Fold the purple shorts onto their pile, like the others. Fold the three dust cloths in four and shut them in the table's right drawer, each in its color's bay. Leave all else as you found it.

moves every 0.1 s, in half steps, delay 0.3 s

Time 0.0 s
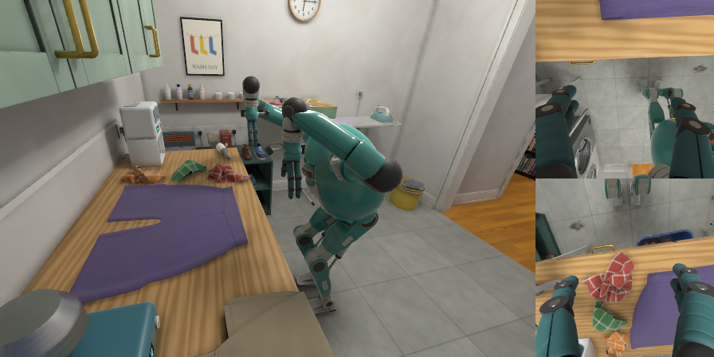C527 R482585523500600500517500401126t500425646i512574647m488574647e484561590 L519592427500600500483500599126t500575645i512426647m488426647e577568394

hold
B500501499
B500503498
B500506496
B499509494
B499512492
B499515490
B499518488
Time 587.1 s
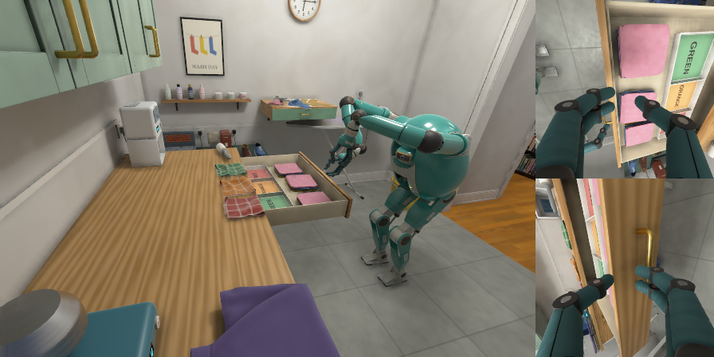C527 R593646576420555475553584515029t500476646i512522647m488522647e624559638 L590615532474596504405475483027t500523645i512479647m488479647e664572485

R501458472502494490500e518466503 L505502485499502514500
R497460465501494492500 L503502484497502514500
R495462462501494492500e511482498 L503504484497502514500
R494464458500494490500e504494501 L503502484499502514500
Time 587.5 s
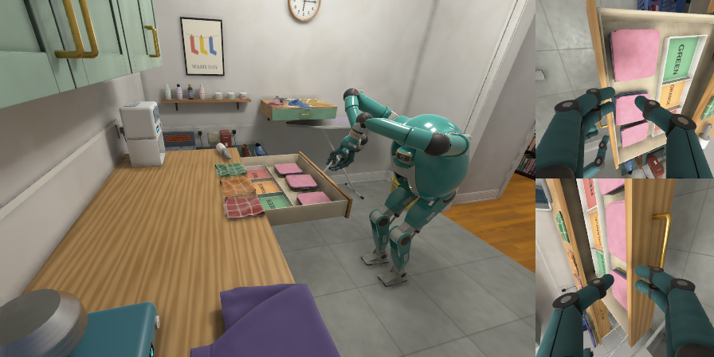C527 R594636571426562473559578518029t500476646i512522647m488522647e629548640 L590616528464593503408465484027t500523645i512479647m488479647e668573479

R492466456500496490500e503494493 L503500484499502514500
R488470455501496492500e506492481 L503502484497502514500
R489472453501494494500e509488475 L503502486497502514500
R487474453500494492500 L503502486498500512500
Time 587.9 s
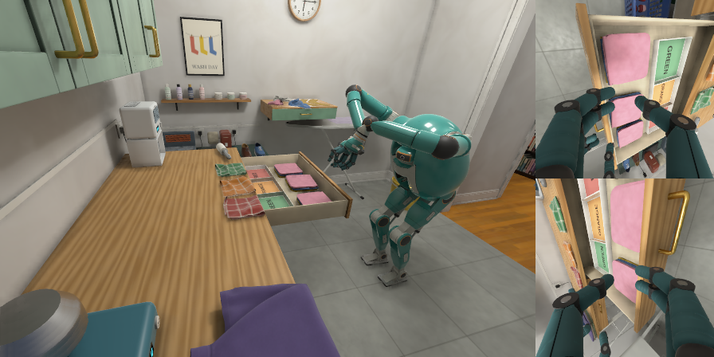C527 R593627563432567471564574522029t500476646i512522647m488522647e631544640 L591616525454589503412455486027t500523645i512479647m488479647e673574473

R487478453500496492500 L503502486500500512500
R486482455501496494500 L502504488500502512500
R488486455501496494500 L504502489498502510500
R489488461501496496500 L504502491499502508500
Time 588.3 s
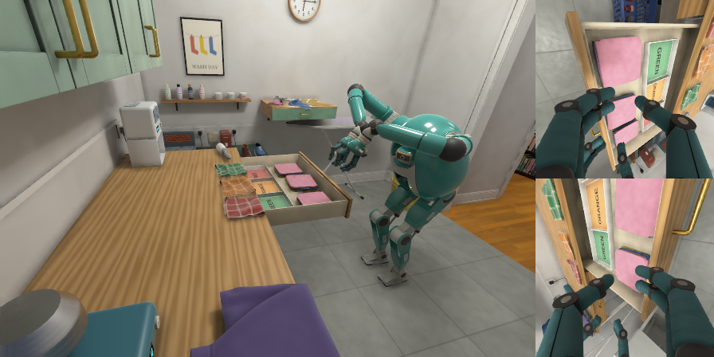C527 R590621552437571468567570525029t500476646i512522647m488522647e633542635 L591616522445584502417446488027t500523645i512479647m488479647e677574469

R490490466499496496500 L501500492499500508500
R491492470499498496500 L501500492499500508500
R491494474500498498500e504502478 L499500494499500506500
R495496483 L501502496
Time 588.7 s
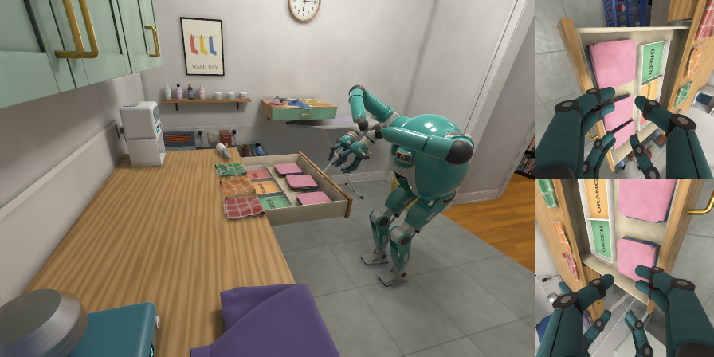C527 R588618543442574467570567527029t500476646i512522647m488522647e633543629 L592617519439579502421439489027t500523645i512479647m488479647e681576466

R499496496500500500500 L500500498
L500500500
hold
hold
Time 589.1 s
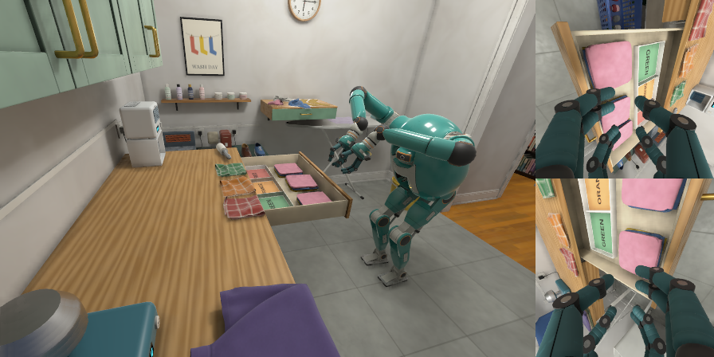C527 R586616537444575466570565528029t500476646i512522647m488522647e633544625 L592617518436576501424436490027t500523645i512479647m488479647e683576464

B505500500
B515499500
B526498500
R492506499 B537497500
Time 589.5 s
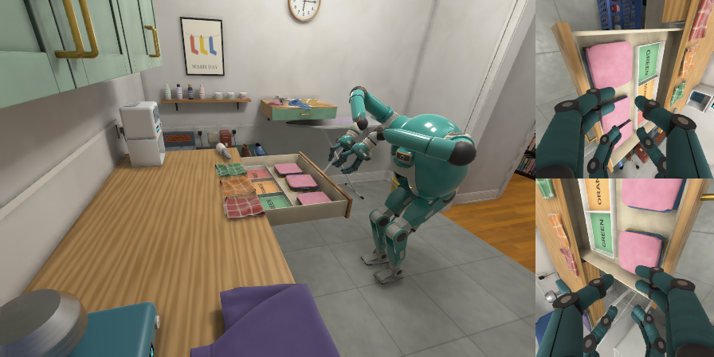C527 R586616537444576467571565528029t500476646i512522647m488522647e633544625 L592617518436576501424436490027t500523645i512479647m488479647e683576464

B546496500
B554495500
B559495500
B563495500
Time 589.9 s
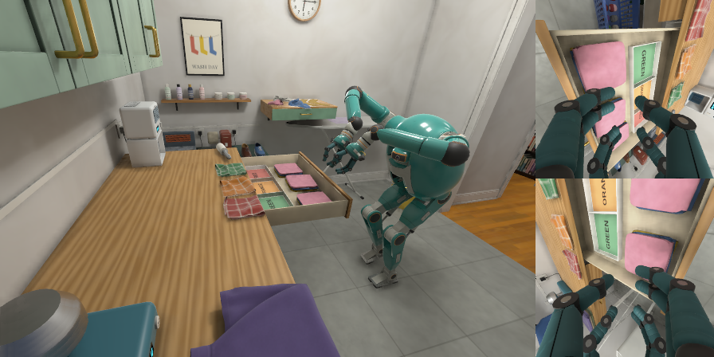C527 R576616535443575467571565528029t500476646i512522647m488522647e623544623 L582617516435576501424436490027t500523645i512479647m488479647e672576463

B565495500
B565495500
B562495500
B558495500
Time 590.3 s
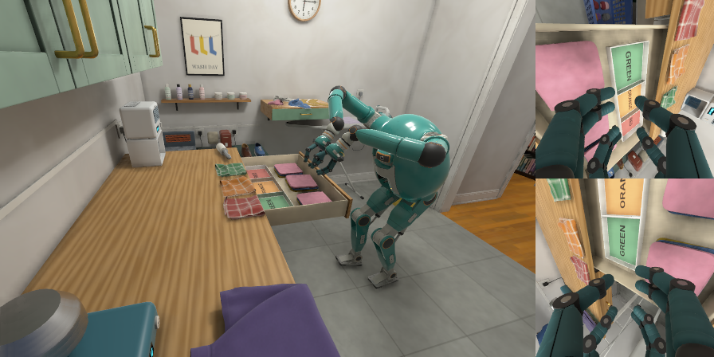C527 R551616531444575467571565528029t500476646i512522647m488522647e598544618 L556617512436576501424436490027t500523645i512479647m488479647e647576458

B552496500
B544497500
B534497500
B524498500
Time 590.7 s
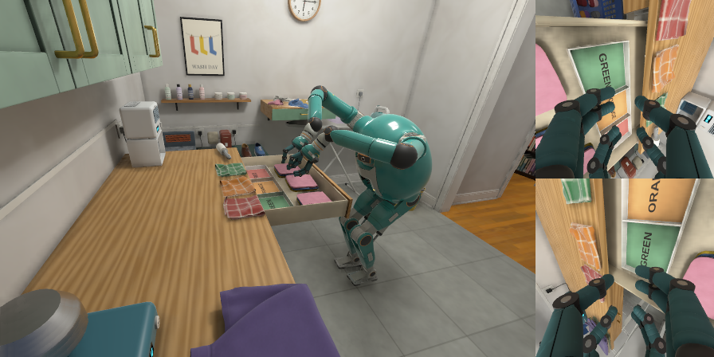C527 R523617526444576467571565528029t500476646i512522647m488522647e570544613 L529617507436577501424436490027t500523645i512479647m488479647e620576453

B513499500
hold
hold
hold
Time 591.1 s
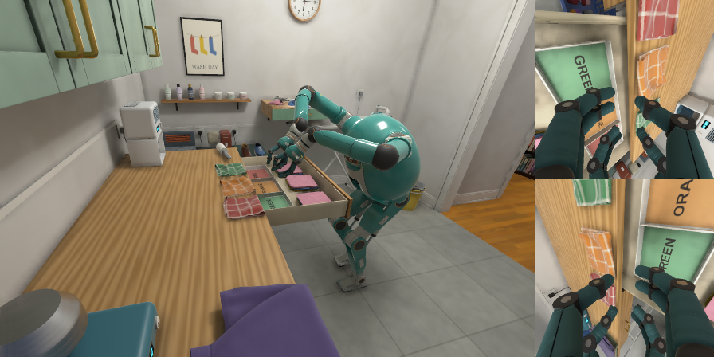C527 R507617523444576467571565528029t500476646i512522647m488522647e554544611 L513617504436577501424436490027t500523645i512479647m488479647e604576450

hold
hold
hold
hold
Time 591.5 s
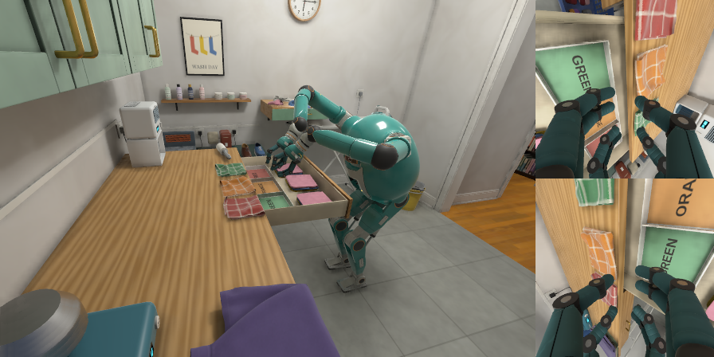C527 R507616523444575466571565528029t500476646i512522647m488522647e554544610 L513617504436576501424436490027t500523645i512479647m488479647e603576450

R494502499t500497500i500503500m500503500e498514502 L494502499t500503500i500496500m500496500e494514501
R486504497t500491500i500509500m500509500 L487504495t500510500i500490500m500490500
R480506496 L483506495
R477500492 L478500496
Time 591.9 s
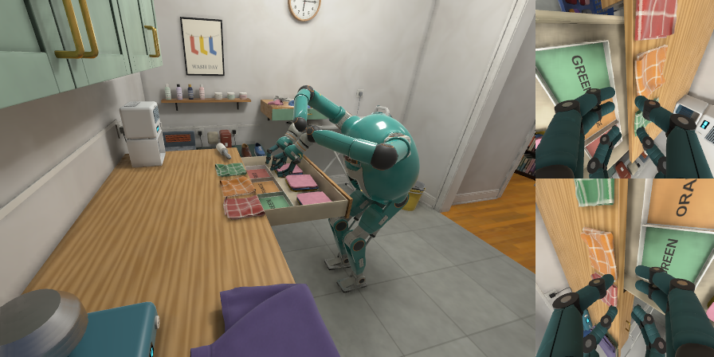C527 R507616523444576467571565528029t500476646i512522647m488522647e553544610 L512617504436576501424436490027t500523645i512479647m488479647e603576450

R477516492 L477514494
R475514491 L473512493
R473514491 L471514492
R471518490 L471516490
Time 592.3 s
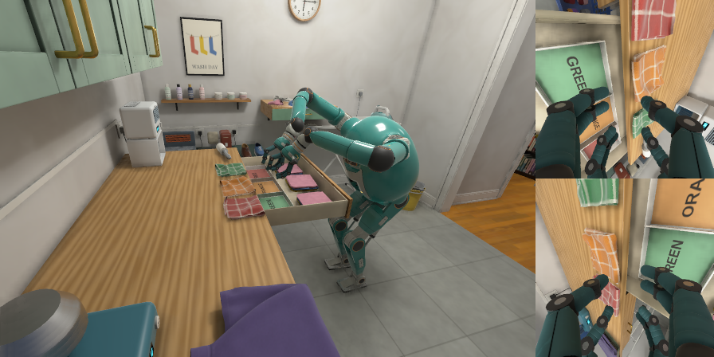C527 R503617522444576467571565528045t500468646i512530647m488530647e552548610 L509618503436577501424436490045t500532646i512470647m488470647e601579451

R469520490 L471518490
R469522492500498500500 L471518490
R471520492 L471520492
R471522492 L471522492
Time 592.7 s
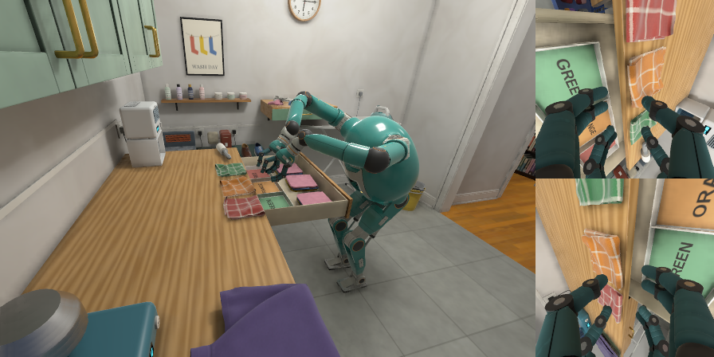C527 R497621520444576467571565528047t500467646i512531647m488531647e550553607 L502621501436577501424436490047t500533646i512469647m488469647e598581453

R471524492 L471524492
R469524492500500500500 L473526493
R471524492 L475526493
R477526494 L476526496
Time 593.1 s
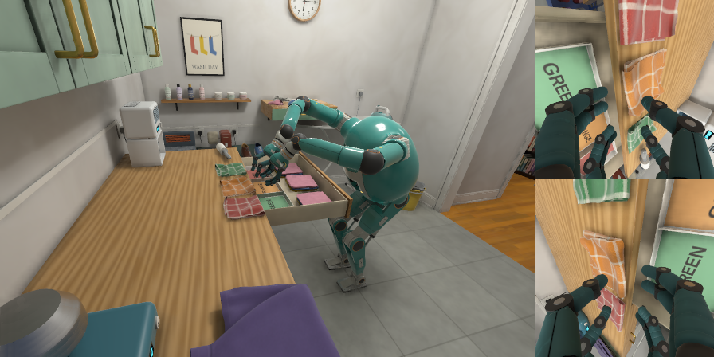C527 R490626518444576466571565529047t500467646i512531647m488531647e549559604 L496625499436577501424436490047t500533646i512469647m488469647e595584455

R483526495 L482524497
R489524496 L490524498
R492522499 L494524497
R494522499 L496522497e500504502
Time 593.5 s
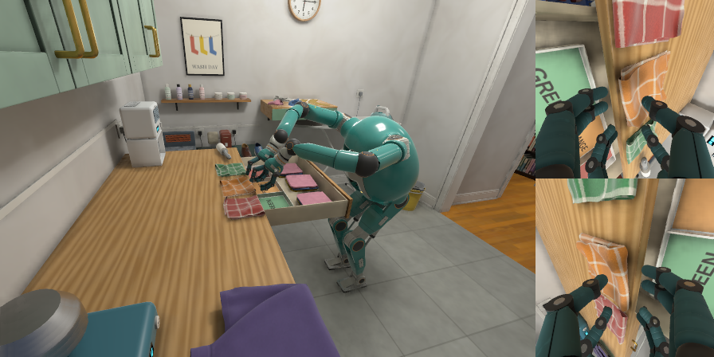C527 R484631517444576466571564529047t500467646i512531647m488531647e547566601 L490631498436577501424436490047t500533646i512469647m488469647e592587458

R496520499 L496518499
R498516500 L498516502
R500514500
hold
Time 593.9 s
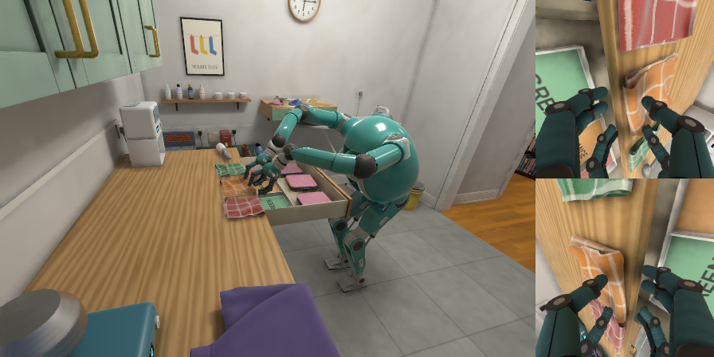C527 R482636516444576466571565529047t500467646i512531647m488531647e547570599 L488636497436577501424436490047t500533646i512469647m488469647e591590459

L500498498
hold
hold
hold
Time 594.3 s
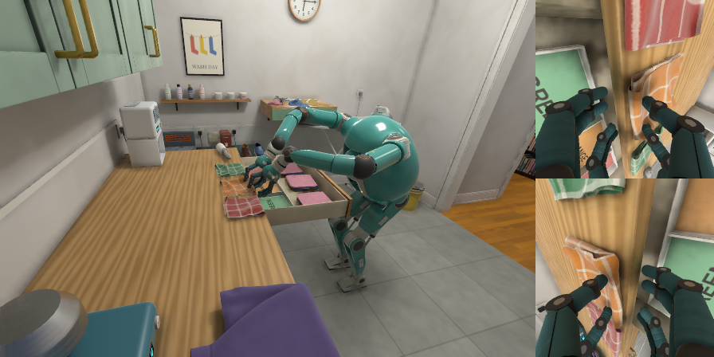C527 R481639516444576466571565529047t500467646i512531647m488531647e547571599 L488639497436577501424436490047t500533646i512469647m488469647e591590459

hold
L500502500
R500502500
L500504500
R500504500
L500502500
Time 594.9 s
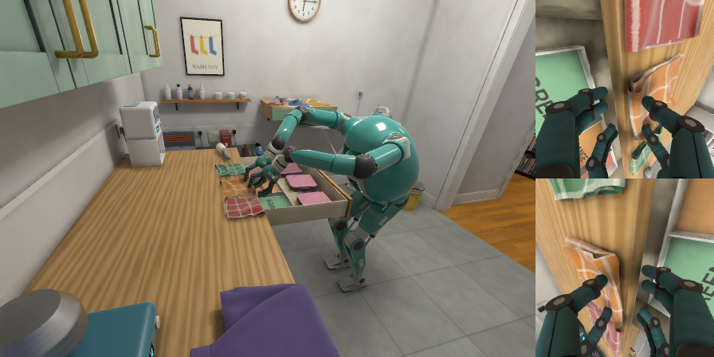C527 R482639516444576466571565529047t500467646i512531647m488531647e547571599 L488639497436577501424436490047t500533646i512469647m488469647e591590459

R500502500 L500502500
R500502500
R502504500 L500502502
R506504501 L504502503
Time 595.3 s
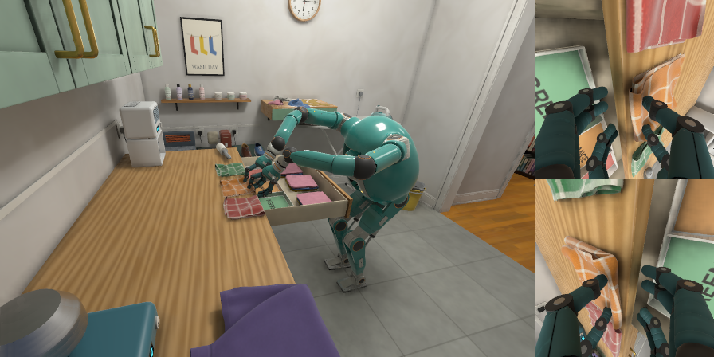C527 R481639516444576466571565529047t500467646i512531647m488531647e547571599 L488639497436577501424436490047t500533646i512469647m488469647e591591459

R509502504 L506504501
R509502504 L506502499
R509502504 L508502501
R510502502 L507502503
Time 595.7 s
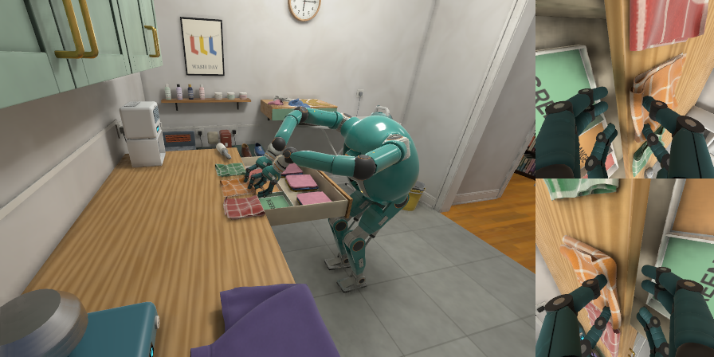C527 R482640516444576466571565529047t500467646i512531647m488531647e547571599 L489640497436577501424436490047t500533646i512469647m488469647e591591459

R510502502 L506502503
R510502502 L506502501
R508502501t500501499 L506502501
R510502502 L506502501
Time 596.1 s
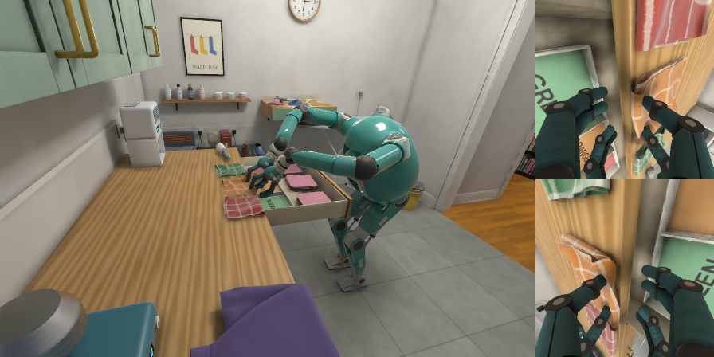C527 R484640517444576466571565529047t500467646i512531647m488531647e546570600 L490640498436576501424436490047t500533646i512469647m488469647e592591458

R509502504 L508504501
R507500503t500502500 L508504501
R506500501
Rt500502500 L502502500
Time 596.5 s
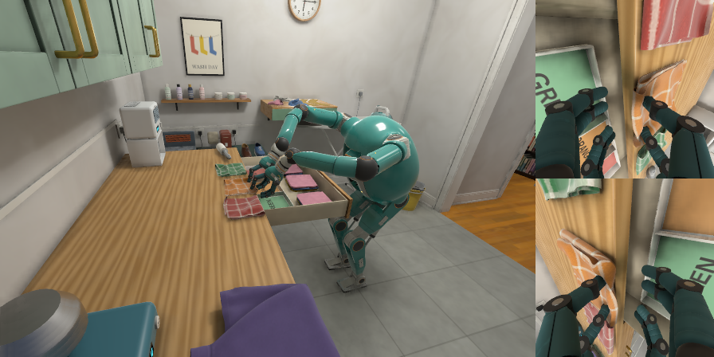C527 R487641517444576466571565528048t500467645i512531647m488531647e547569600 L491641498436576501424436490047t500533646i512469647m488469647e592591458

hold
Lt500498500
hold
Rt500505500i500494499m500494499 Lt500494500i500505500m500505500
R500500500 L500498500
R500498500i500494500m500495500 Li500505500m500505500
R500496500t500505500i500495500m500496500 L500498500t500500499i500505500m500505500
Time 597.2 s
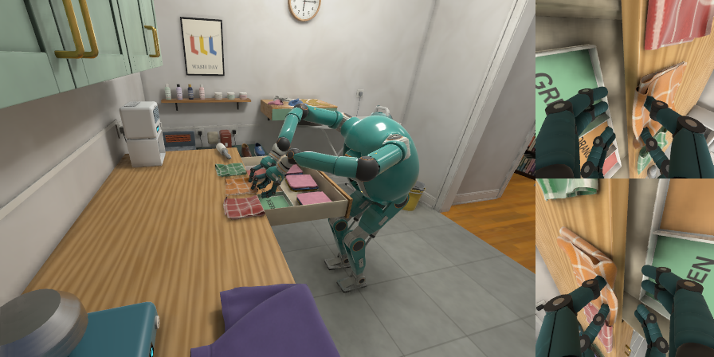C527 R488640517444576466571565529047t500467645i512531647m488531647e547568601 L492641498435576501424436490048t500534646i512469647m488469647e593591457

R500496500t500505500i500495500m500496500 L500498500i500505500m500505500
R500496502t500505500i500495500m500495500 L500496500t500501500i500505500m500505500
R500496502t500505500i500495500m500496500 L498494500i500505500m500505500
R500496500t500505500i500495500m500496500 L498494500i500505500m500505500
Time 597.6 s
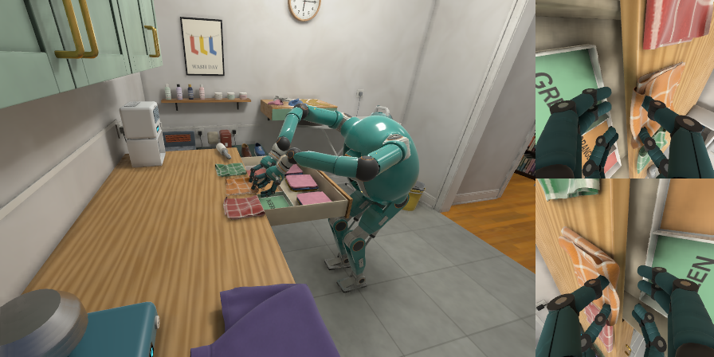C527 R488640518444576466571565529037t500471645i512525647m488525646e547568601 L492640498436576501424436490040t500531646i512474647m488474647e593591457

R500496498t500505500i500495500m500496500 Li500505500m500505500
Rt500505500i500495500m500496500 L500496500i500505500m500505500
R500498500t500505500i500495500m500496500 L500494500i500505500m500505500
R500496500t500505500i500495500m500496500 L500494502i500505500m500505500
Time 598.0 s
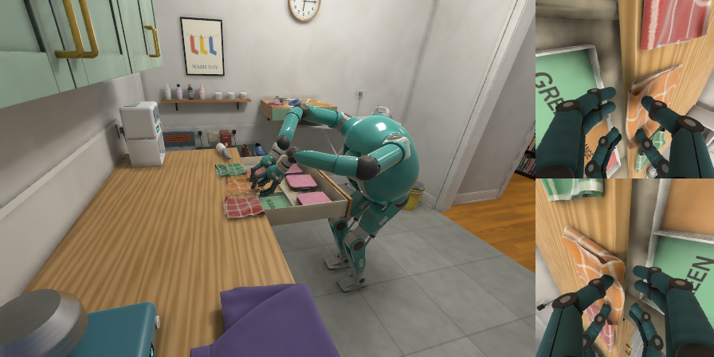C527 R488639518444576466571565529026t500477646i512519647m488520646e547567602 L492640498436577501424436490035t500532646i512480647m488480647e593591457

R500496500t500506500i500495500m500496500 L500496502i500505500m500505500
R498496500t500506500i500495500m500496500 L498496500i500505500m500505500
R498496500t500506500i500495500m500496500 L498496500i500505500m500505500
R500496500t500506499i500494499m500495500 Li500505500m500505500
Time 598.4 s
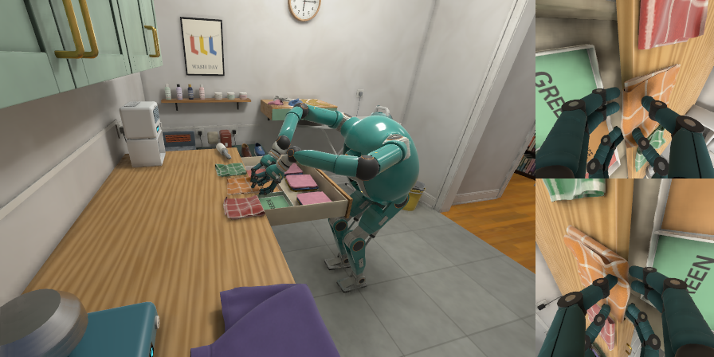C527 R488638518444576466571565529015t500482646i512513647m488516646e547567602 L492639498436577501424436490029t500532646i512486647m488486647e593590457

R500496500t500507499i500494499m500495500 L500496500i500505500m500505500
R498496500t500507499i500494500m500495500 L500496500i500505500m500505500
Rt500502499m500493499 Li500506500m500505500
Ri500492499m500492499 L500500500t500499500i500501500m500501500
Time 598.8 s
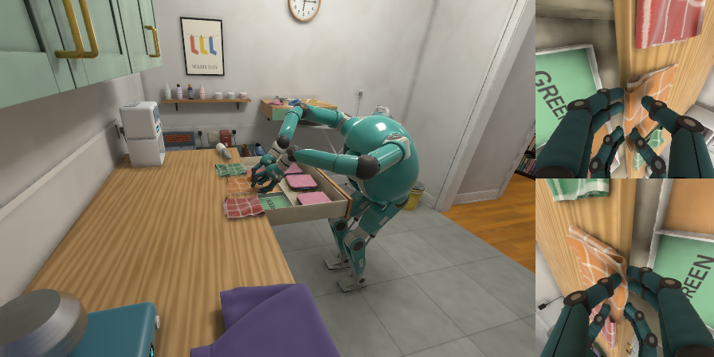C527 R487637518444576466571565529006t500487646i512508647m488512647e547566602 L492638498436576501424436490023t500532646i512492647m488492647e593590457

R500500500m500492498 Lt500493499i500504498m500504498
Rm500492499 Lt500496500i500503500m500503500
Rm500496498 Lt500495500
Rt500512495i500490495m500491495 Lt500495500
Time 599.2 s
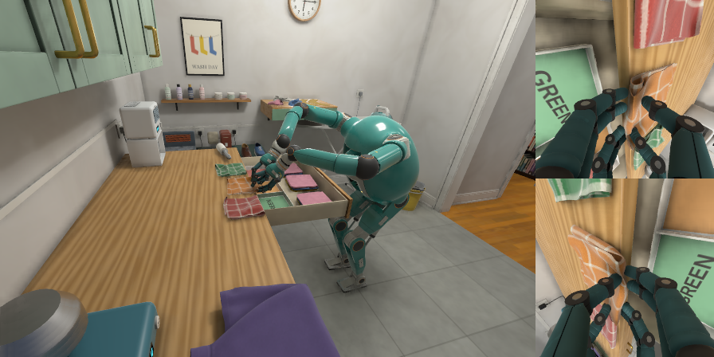C527 R487637518444576466571565529004t500487647i512506648m488509648e547566602 L492637498436576501424436490018t500532646i512497647m488497647e593590457

Rt500520491i500485492m500485492 Lt500495500
Rt500524488i500482490m500482491 Lt500495500
Rt500523489 Lt500495500
Lt500495500
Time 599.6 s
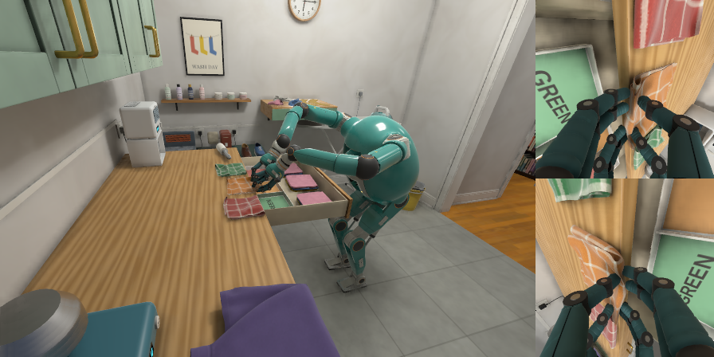C527 R487637518444576466571565529003t500486647i512504648m488507648e547566602 L492637498436576501424436490009t500526646i512500647m488499647e593590457

Lt500495500
Lt500494500
Lt500493499
Lt500496499i500502499m500503499
Lt500489496i500508496m500509496
Lt500482492i500514492m500514492
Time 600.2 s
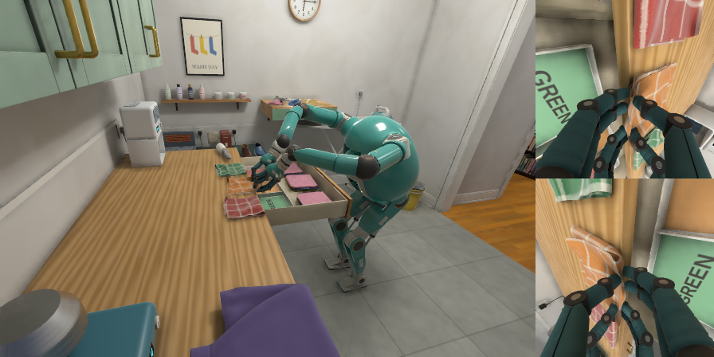C527 R487637518444576466571565528001t500487646i512504648m488506647e547566602 L492637498436576501424436490003t500519647i512498648m488498648e593590457

Lt500479490i500517491m500517491
Lm500516491
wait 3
L500500500
hold
hold
L502500500
hold
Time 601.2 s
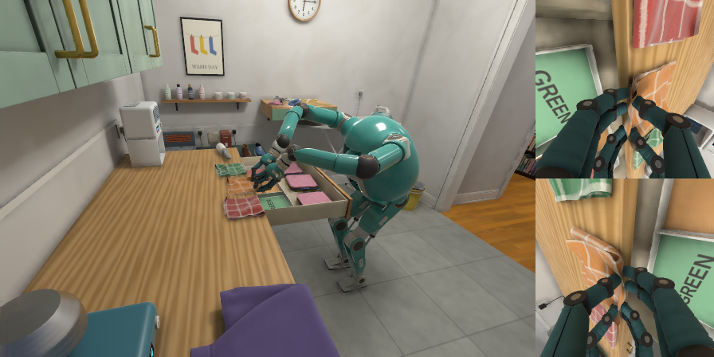C527 R487637518444576466571565529001t500487646i512504648m488506647e547566602 L492637498435576501424436490002t500517646i512499647m488499647e593590457

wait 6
R500502500
hold
hold
R502500500 L500500500e501510496
R504496501500500498500 L504496501
R506490501 L506490501500500498500
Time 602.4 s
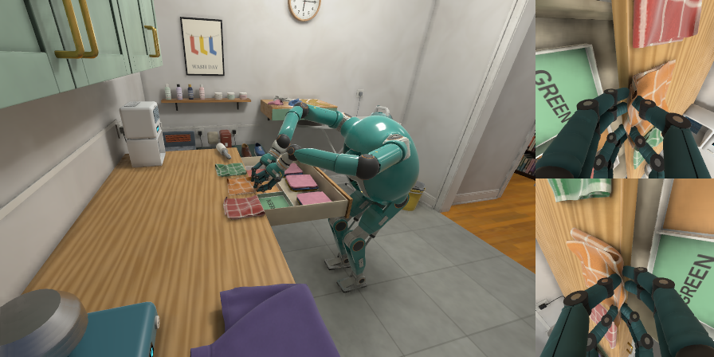C527 R487637518444576466571565528001t500487646i512504648m488506647e547566602 L492637498435576501424436490001t500517646i512499647m488499647e593590457

R506478501502500498500 L506476501
R508480501503500496500 L510482502501500496500
R508476501503500496500 L510476502501500496500
R508474501503500494500 L510472502501502496500
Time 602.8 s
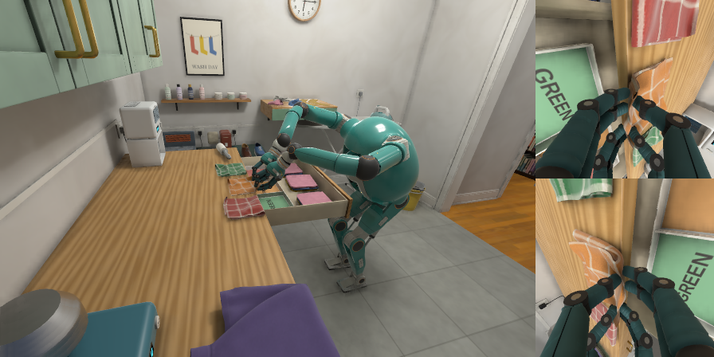C527 R488635518445576466571564529001t500487646i512504648m488506647e547566603 L493635499436577501424436489001t500517646i512500647m488500646e593590456

R510472502503500493500 L510470502501500494500
R510470502501500492500 L508470501501500492500
R508470501501500492500 L508470501502500490500
R506470503503500493500 L507472503501500492500
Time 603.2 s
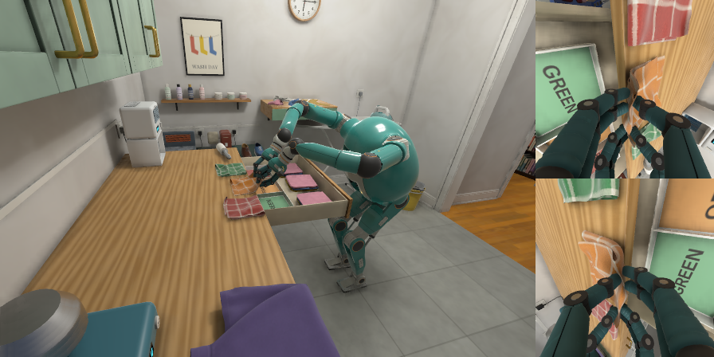C527 R490630518448579468574561530001t500487646i512504648m488506647e547563603 L496630499438579502422439490001t500517646i512500647m488500646e594587456

R506472503503500494500 L506474503501500494500
R506478503503500494500 L504478501501500494500
R504482501503500494500 L502480500501500494500
R502486500501500496500 L502484502501500496500
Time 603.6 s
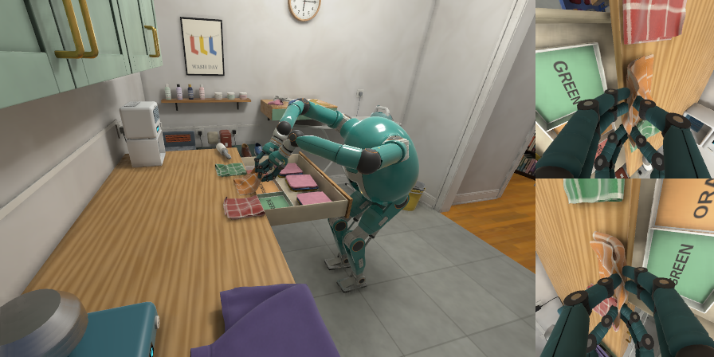C527 R492623519452582470577556531001t500487646i512504648m488506647e548561604 L497623500443582503418444489001t500517646i512500647m488500646e593584457

R502492500 L502492500500500498500
L500496500
hold
L500500500
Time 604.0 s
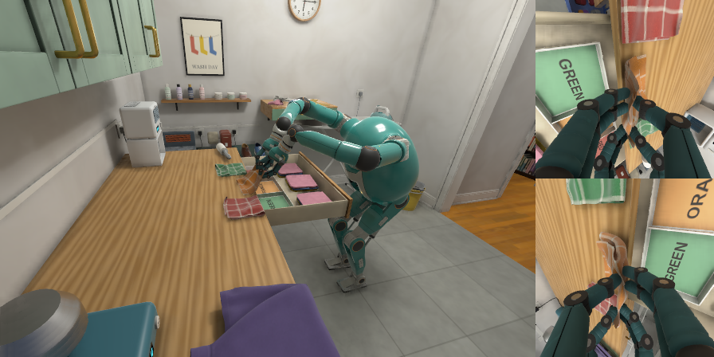C527 R493620519455584471579553532001t500487646i512504648m488507647e548560604 L498620500446584503416447488001t500517646i512499647m488500646e592582458

hold
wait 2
R502492500502500498500 L502492500500500498500
R504484501503500496500 L504482501501500496500
R504478501501500494500 L506476501501500494500
